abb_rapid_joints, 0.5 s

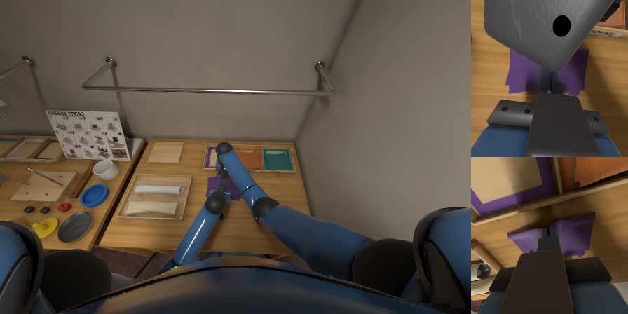R joints -28 30 65 0 -95 36, 554 36 54, 1 0 -100, -15 -99 0, 3. L joints -31 -12 112 -16 -63 25, 458 50 60, 63 -9 -77, -15 -99 -1, 6. Torso joints 715. Base. Camera 103 -2 832, 59 -2 -80, -3 -100 0
T_ROB_R: MoveAbsJ [-27.9,30.5,64.7,-0.1,-94.9,36.4], vmax, fine, tool0;
T_ROB_R: g_MoveTo 2.6;
T_ROB_L: MoveAbsJ [-31.3,-12.2,111.7,-16.2,-63.4,25.2], vmax, fine, tool0;
T_ROB_L: g_MoveTo 6.1;
Set_torso [715.2];
Set_base [0.0,0.0,0.0];

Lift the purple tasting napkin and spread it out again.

T_ROB_R: MoveAbsJ [-27.9,30.5,67.5,0.0,-97.9,36.4], vmax, fine, tool0;
T_ROB_R: g_MoveTo 0.0;
T_ROB_L: MoveAbsJ [-31.5,-11.9,114.5,-15.9,-66.5,24.5], vmax, fine, tool0;
T_ROB_L: g_MoveTo 2.6;
